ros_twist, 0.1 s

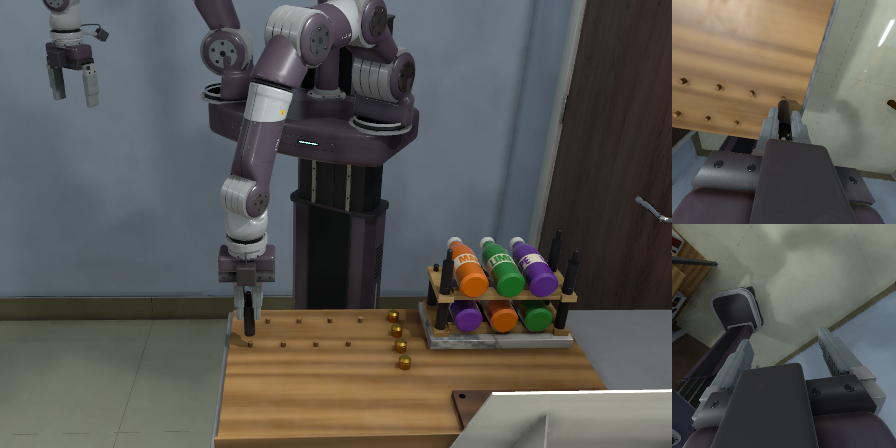R 214 -513 316, 0 0 -100, 0 -100 0, 94. L 460 126 88, -1 0 -100, 52 -86 -1, 19. Base. Camera 1273 692 752, -80 -40 -44, -46 89 4

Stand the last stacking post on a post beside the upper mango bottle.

right_twist: {linear: {x: 0.000, y: 0.000, z: 0.000}, angular: {x: 0.00, y: 0.00, z: 0.00}}
right_gripper: {position: 0.094}
left_twist: {linear: {x: -0.034, y: 0.031, z: 0.015}, angular: {x: 0.00, y: 0.00, z: 0.00}}
left_gripper: {position: 0.000}
cmd_vel: {linear: {x: 0.000, y: 0.000}, angular: {z: 0.00}}
